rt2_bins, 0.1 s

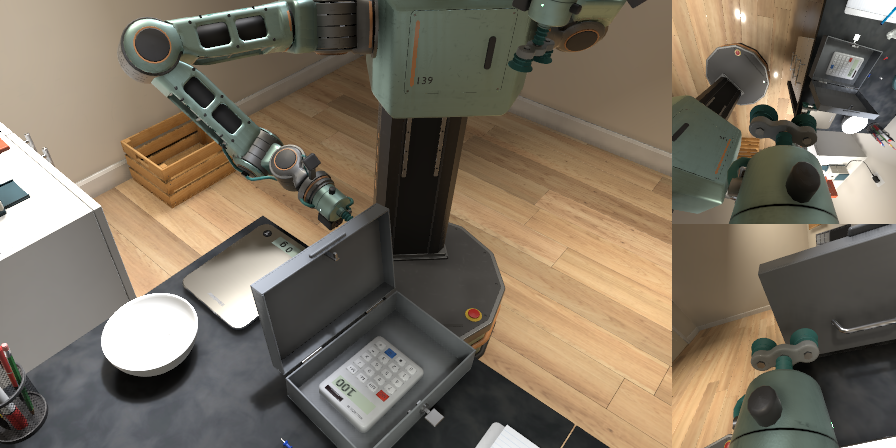R 470 -209 140, 75 64 -16, 65 -76 0, 40. L 462 7 441, -1 -12 -99, 62 -78 8, 40. Camera 1146 -286 794, -73 3 -68, 5 100 0

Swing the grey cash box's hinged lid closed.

0 128 128 128 128 128 128 0 128 128 128 128 128 128 0
